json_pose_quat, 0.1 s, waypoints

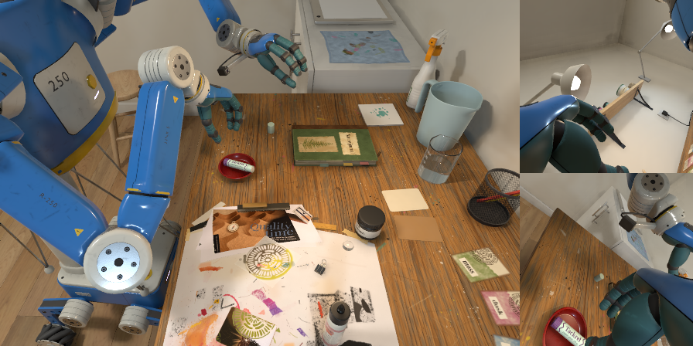R 419 39 128, 17 -8 -98, 44 90 0, 39, tips 15 20 124, 21 74 125, 4 74 126. L 570 111 234, 73 -47 -49, -25 49 -83, 46, tips 15 -16 124, 24 -78 125, 6 -77 125. Base. Camera 582 -557 598, -10 70 -70, 99 12 -2
{"right": {"position": [0.419, 0.039, 0.128], "rotation": [0.094, 0.224, 0.970, -0.019], "gripper": 0.039, "thumb": [0.015, 0.020, 0.124], "index": [0.021, 0.074, 0.125], "middle": [0.004, 0.074, 0.126]}, "left": {"position": [0.570, 0.111, 0.234], "rotation": [0.303, -0.302, 0.810, -0.402], "gripper": 0.046, "thumb": [0.015, -0.016, 0.124], "index": [0.024, -0.078, 0.125], "middle": [0.006, -0.077, 0.125]}, "base": [0.000, 0.000, 0.000]}

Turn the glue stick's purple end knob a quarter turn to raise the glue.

{"done": true}
